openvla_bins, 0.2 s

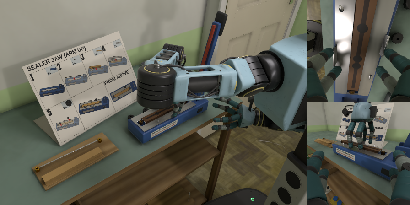R 233 37 1048, -98 -13 13, 18 -60 78, 112, tips 19 -66 131, 19 66 131, -19 66 131, -19 -66 131. L 55 11 1088, -4 79 62, -72 -45 53, 83, tips 18 50 130, 19 -50 131, -19 -40 131, -19 40 131. Base. Camera 757, 4 -79 -62

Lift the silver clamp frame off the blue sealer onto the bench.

128 128 128 128 128 128 255 128 128 128 128 128 128 128 128 128 128 128 128 128 126 126 128 128 128 155 128 128 128 128 128 128 128 128 128 128 128 128 128 128 128
